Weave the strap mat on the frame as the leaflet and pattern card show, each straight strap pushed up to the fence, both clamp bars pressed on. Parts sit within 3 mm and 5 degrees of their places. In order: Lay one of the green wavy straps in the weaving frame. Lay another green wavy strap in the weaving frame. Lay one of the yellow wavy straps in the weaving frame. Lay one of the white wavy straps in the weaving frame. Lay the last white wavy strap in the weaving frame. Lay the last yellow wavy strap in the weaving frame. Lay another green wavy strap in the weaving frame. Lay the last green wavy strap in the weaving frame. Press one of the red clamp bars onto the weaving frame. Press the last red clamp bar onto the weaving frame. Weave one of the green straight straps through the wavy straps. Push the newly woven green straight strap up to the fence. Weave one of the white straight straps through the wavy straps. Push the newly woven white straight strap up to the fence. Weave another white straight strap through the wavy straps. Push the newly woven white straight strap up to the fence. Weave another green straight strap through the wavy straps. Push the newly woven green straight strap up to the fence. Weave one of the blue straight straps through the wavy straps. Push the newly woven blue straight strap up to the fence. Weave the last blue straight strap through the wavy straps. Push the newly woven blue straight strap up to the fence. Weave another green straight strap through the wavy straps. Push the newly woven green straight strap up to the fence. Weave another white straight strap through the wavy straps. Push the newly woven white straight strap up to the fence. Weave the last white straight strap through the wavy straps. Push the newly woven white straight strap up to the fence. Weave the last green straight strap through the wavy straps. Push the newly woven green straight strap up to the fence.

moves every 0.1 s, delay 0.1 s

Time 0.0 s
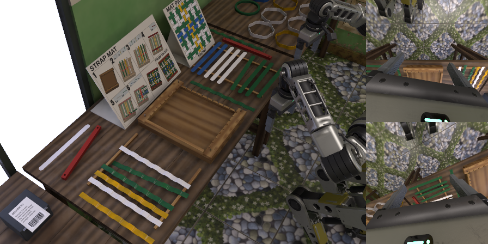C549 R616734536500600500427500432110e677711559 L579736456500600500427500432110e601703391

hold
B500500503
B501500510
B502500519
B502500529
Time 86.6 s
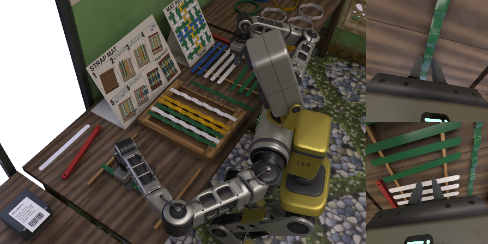C549 R562782583500600500444500417024e631748580 L453798433500600500444500417024e495745374

hold
hold
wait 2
L500493500
L501484500
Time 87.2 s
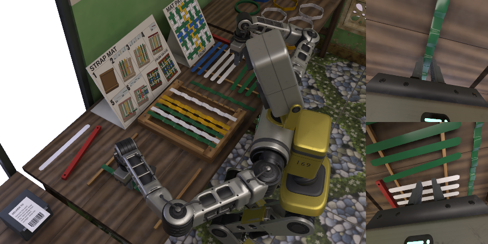C549 R562782583500600500444500417024e631748580 L453798433500600500444500417019e495745374

L501476501
L502472503
L508471511e498486507
L515475521e497486511
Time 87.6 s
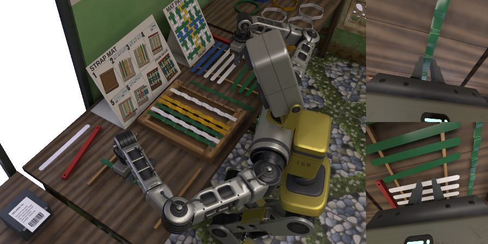C549 R562782583500600500444500417024e631748580 L454788434500600500444500417019e495742374

L520485529e495491515
L522495533e493495518
L524499536
L524500538
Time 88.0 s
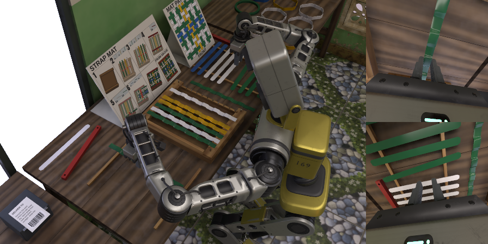C549 R562782583500600500444500417024e631749580 L462782445500600500444500417019e493738381

L523499537
L523498535
L524499535
L524500536e496494529
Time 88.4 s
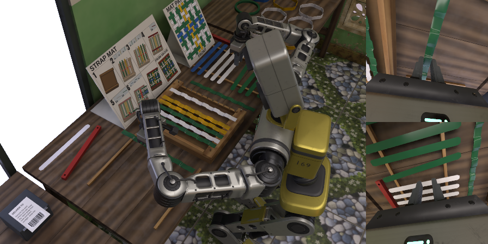C549 R562782583500600500444500417024e631748580 L473781463500600500444500417019e489737392

L525501536e497493530
L525501535
L524501535
L523500535
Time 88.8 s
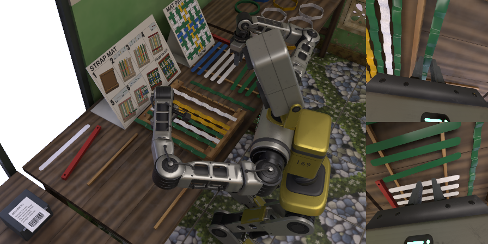C549 R562782583500600500444500417024e631748580 L484782479500600500444499417019e488734405

L524499535
L524499536
L524499537e508495536
L524499536e511495536
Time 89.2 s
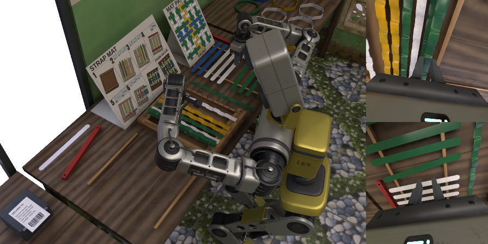C549 R562782583500600500444500417024e631748580 L494782494500600500444500417019e489734421

L524499535e512497535
L524500535e513499535
L523500535e516498535
L522500535
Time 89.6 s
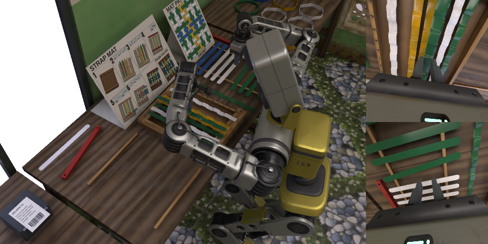C549 R562782583500600500444500417024e631748580 L505781510500600500444500417019e494732437

L519501531
L516505524
L509511513
L503514505
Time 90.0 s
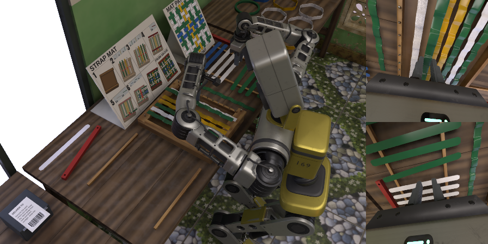C549 R562782583500600500444500417024e631749580 L512782521500600500444500417019e501733450

L500510501
hold
hold
hold
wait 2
